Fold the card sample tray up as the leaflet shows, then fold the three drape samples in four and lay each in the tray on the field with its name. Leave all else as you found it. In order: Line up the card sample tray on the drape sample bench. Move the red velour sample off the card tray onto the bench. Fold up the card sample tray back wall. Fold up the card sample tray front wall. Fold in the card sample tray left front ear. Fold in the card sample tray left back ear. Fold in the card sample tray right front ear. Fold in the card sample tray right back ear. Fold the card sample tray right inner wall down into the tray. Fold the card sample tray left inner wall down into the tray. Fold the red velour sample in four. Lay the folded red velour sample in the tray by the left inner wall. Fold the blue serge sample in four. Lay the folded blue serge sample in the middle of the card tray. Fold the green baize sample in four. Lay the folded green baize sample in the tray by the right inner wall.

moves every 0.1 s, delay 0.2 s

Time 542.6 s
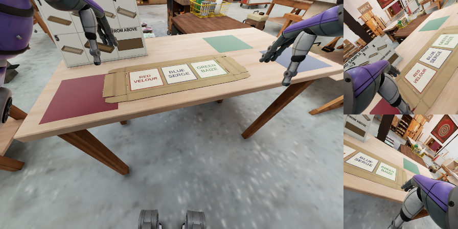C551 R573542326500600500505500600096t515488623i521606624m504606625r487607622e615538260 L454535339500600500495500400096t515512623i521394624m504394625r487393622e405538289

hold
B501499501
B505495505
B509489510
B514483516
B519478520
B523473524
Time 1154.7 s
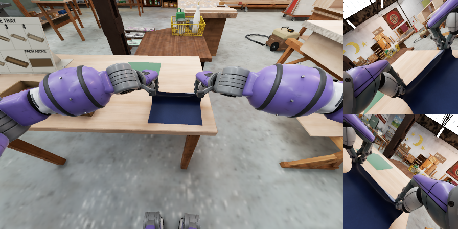C551 R531585351497594533479467592000t515538625i522551626m503553626r487547622e604540277 L482585354507595532469532411000t515460625i521446627m506448625r488453622e401550285

R500518475512500499500 L499517475512500499500
R499519475511500499500e504520487 L499518476512499500500
R500519477511500499500e503519488 L499518477511499500500
R500515481509500499500 L499515481509500500500
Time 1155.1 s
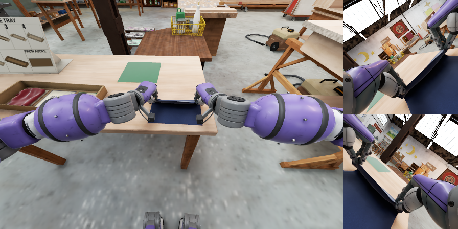C551 R530591341497588548479453586000t516538625i522551626m503552625r487547622e607548271 L481591344508588547470547417000t515460625i521446627m506449625r488453622e398558277

R500509489 L499508490
hold
hold
R501500500500500500500
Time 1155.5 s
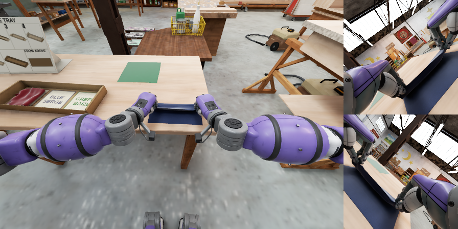C551 R530595336498584555478446581000t516538625i522551626m503552625r487547622e608552268 L481594339508584554470554421000t515460625i521446627m506448626r488453622e397562273

hold
R501500500
hold
R501503499501501500500 L499502498501500500500
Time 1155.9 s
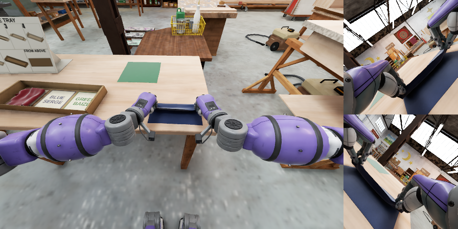C551 R530595336498583555478446581000t516538625i522551626m503552625r487547622e608552268 L481595339508584554470554421000t515460625i521446627m506448626r488453622e397562273

R500506496503501500500 L500506495503500500500
R500508494503500500500 L500509493504500500500
R501508494503500499500 L500508494504500500500
R501506496 L500506496
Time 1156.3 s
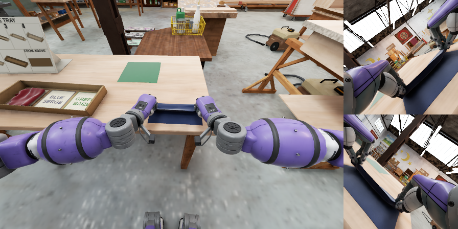C551 R530596335498582558479443580000t516538625i522551626m503552625r487547622e608554267 L481596338508582557470557423000t515460625i521446627m506448626r488453622e397564271

R500503499501500500500
hold
hold
hold
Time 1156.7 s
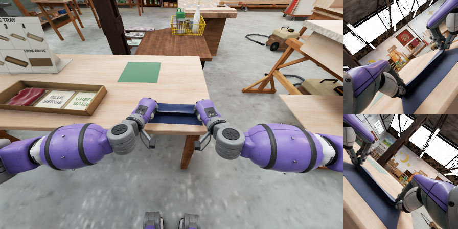C551 R530598334498581559478442578000t516538625i522551626m503552625r487547622e607556266 L481598336508581559470558424000t515460625i521446627m506448626r488453622e397565270

R501500499t503532485i497481491m502492496r500502500 Lt504469485i498520491m499509495r500498500
R501499499t501516493i498494496m501501498r500508500 L499499499t502486493i499507496m499499498r499493500
R500498498499500500500t500496498i499510500m501511499r499520502 L499498498499500500500t500505498i499494498m499489499r499480502e498495502
R500496497498500500500t500489499i500514500m500512499r500514500 L499497496498500500500t500513500i499487500m500489499r500486500
R500496494498500500500t500486501i500515500m500512501 L499495494498500500500t500515500i500486499m500488500
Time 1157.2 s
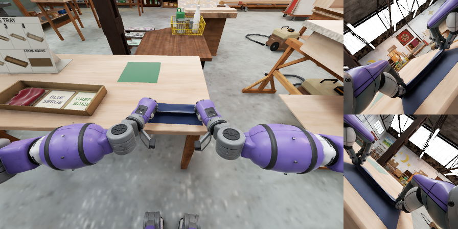C551 R530597333498581559478442579001t515539624i521554626m504556625r487556622e608555266 L481598336508581558470558424001t515460624i521445626m504444625r487445622e396564270

R500496490497500500500t499490501i500508500m500506501r501504499 L499495491497500500500t500510501i500492500m500494501r501496499
R500495486496500500500t500497501i500502500 L499495487496500500500t500503501
R500492484494500500500i500499500r500503500 L499493484494500500500i500501500r500497500
R501488484490500501500e505485501 L498489484490500501500t500499500
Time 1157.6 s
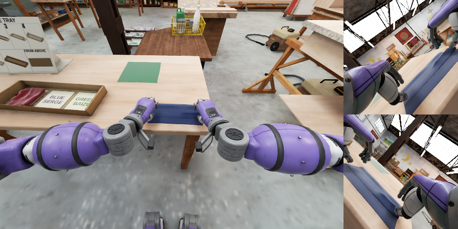C551 R530596329498583555479446581025t515527624i521567626m504567625r488566622e609554265 L480596332508583555470554422026t515474624i521433625m504433625r488434622e395563270

R503483485486500501500 L496483485486500501500
R505476489483500501500 L494476489483500501500
R506471492483500500500 L492472493483500501500
R504479496488500500500 L495480497488500500500
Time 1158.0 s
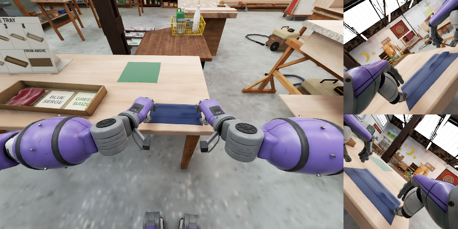C551 R531589323497592540479461590024t515527625i521566626m504567625r487567622e612546265 L479589326507592539470539413024t515473624i521434625m504433625r488433622e393556272

L498492499495500500500
hold
R500500500
hold
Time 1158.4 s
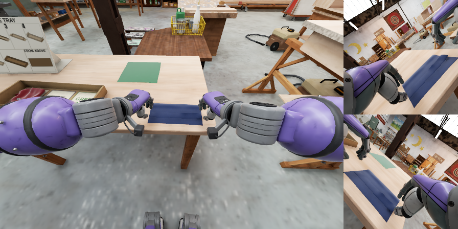C551 R532584321497595530479470593024t515527625i521567626m504567625r487567622e613541266 L477584325507595529469530410024t515473624i521434625m504433625r488433622e392552274

hold
R497506514496500500500t500507500i500494500m500495500r500495500 L504507513495500500500t500495500i500504500m500505500r500505500e507498510
R495512528491501501500 L509513527491499500500e515499519
R494515537489501501500t500507499i500494499m500495500r500495500 L510515536489499500500t500495500i500504500m500506500r500505500e519500522
R494516536489501501500t500505499i500494499m500495500r500495500 L510514536489499500500t500496500i500504500m500506500r500505500e520501521
R494518529490501501500i500496500m500495500r500495500 L507516529490499500500t500496500i500504500m500505500r500505500e518502517
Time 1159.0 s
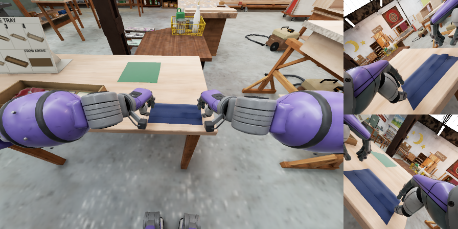C551 R531587329496598522480478596014t515533625i521561626m504563625r487562622e609541271 L480588331506597521470522407016t515469624i521437625m504438626r488438622e397551280

R495519523491501501500t499500500i500501500m500500499 L506518522491499500500t500496500i500504500
R496521521492501501500t500507498i500498499m500499499 L505520519492498500500t500498499i500501500m500501499
R496521519493501501500t500501500i500499500m500498500 L506520518492498500500t501492498i500504499m500503499
R498518512495501501500t500503499i500498500m500499500e490503508 L504517513495499500500t500499500i500501500m500501500
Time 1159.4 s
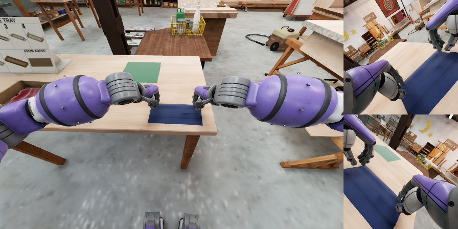C551 R529595340495600507482492598007t515536624i521558625m504559625r487557622e602542278 L483595342506600507471508405007t515464624i521442625m504443626r488443622e404553286

R500513504t501509497i500494498m500497499 L501513505t500494498i500503499m500502499
R500509500t500498501i500500501m500499500 L499511500t500490496i500506498m500503498
R500510499t500501500i500499500 L500511499t499503501i500500501m500499501
R500506500t501506498i499496499m500498500 L500506500m500498501
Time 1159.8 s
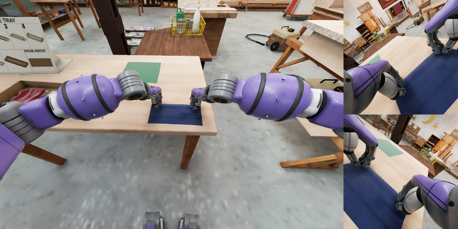C551 R528602344494600501483498598000t515543622i521554624m504556624r487557622e600544280 L484602346506600501472502404000t516459623i521445624m504445624r488443622e407555287

Rt500496501i500501500m500500501 L500503500
R500503500i500503501 Lm500497502
Rm500502502 Lt500505502i500497501m500496502
Rt499494502i500503501m500503502 Lt500506502i501496501
